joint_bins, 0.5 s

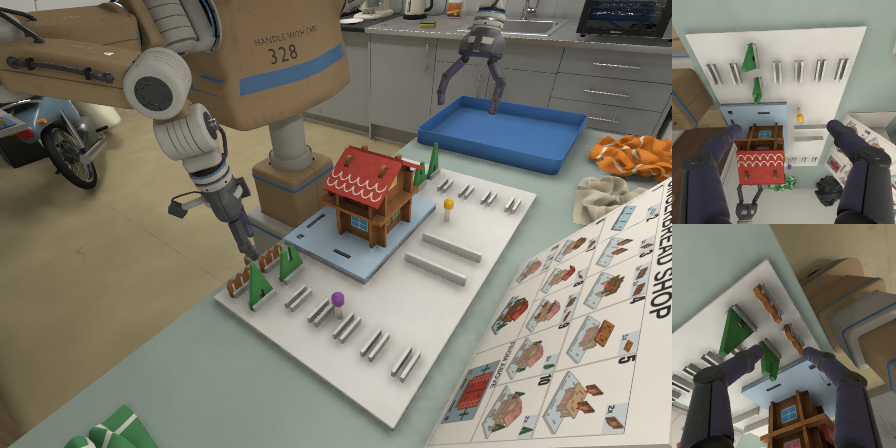R joints 115 77 -126 127 -67 3 -7, 274 -376 106, 3 20 -98, -82 56 9, 44, tips 0 -31 146, 0 30 147. L joints 116 24 -115 86 -56 33 -20, 452 139 231, 0 -34 -94, 100 0 -1, 100, tips 0 59 146, 0 -58 146. Torso joints 521. Base. Camera 736 -660 528, -52 60 -61, 78 62 -7

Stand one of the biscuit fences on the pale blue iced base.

123 150 127 97 128 145 14 40 128 137 126 128 115 125 128 128 128 128 128 128 128 202 128 128 128 128 128 128 128 128 128 128
